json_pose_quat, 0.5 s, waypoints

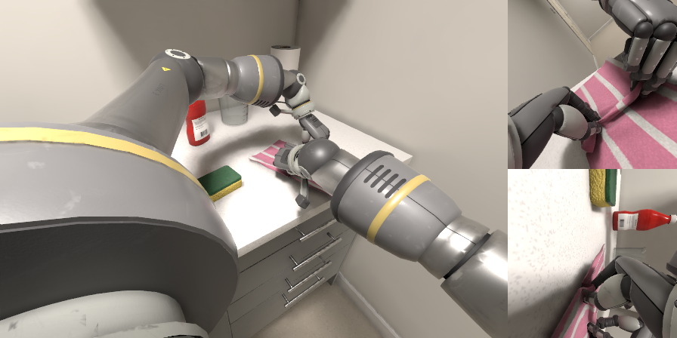R 559 401 12, 64 25 -72, -37 93 0, 0, tips 11 34 104, 14 45 106, 6 38 53, -9 36 47, -18 35 43. L 644 424 14, 0 0 -100, -26 97 0, 0, tips 12 -34 105, 19 -44 106, 3 -43 106, -10 -38 103, -23 -40 92. Camera 241 73 360, 41 68 -61, 86 -52 0
{"right": {"position": [0.559, 0.401, 0.012], "rotation": [0.366, -0.176, 0.911, 0.069], "gripper": 0.000, "thumb": [0.011, 0.034, 0.104], "index": [0.014, 0.045, 0.106], "middle": [0.006, 0.038, 0.053], "ring": [-0.009, 0.036, 0.047], "little": [-0.018, 0.035, 0.043]}, "left": {"position": [0.644, 0.424, 0.014], "rotation": [0.001, -0.129, 0.992, -0.002], "gripper": 0.000, "thumb": [0.012, -0.034, 0.105], "index": [0.019, -0.044, 0.106], "middle": [0.003, -0.043, 0.106], "ring": [-0.010, -0.038, 0.103], "little": [-0.023, -0.040, 0.092]}}

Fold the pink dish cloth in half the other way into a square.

{"right": {"position": [0.553, 0.402, 0.058], "rotation": [0.365, -0.192, 0.907, 0.084], "thumb": [0.020, 0.077, 0.073], "index": [0.025, 0.003, 0.071], "middle": [0.006, 0.037, 0.053], "little": [-0.018, 0.034, 0.044]}, "left": {"position": [0.634, 0.429, 0.060], "rotation": [-0.005, -0.151, 0.988, 0.013], "thumb": [0.020, -0.078, 0.073], "index": [0.015, -0.015, 0.089], "middle": [0.005, -0.028, 0.097], "ring": [-0.010, -0.039, 0.102]}}
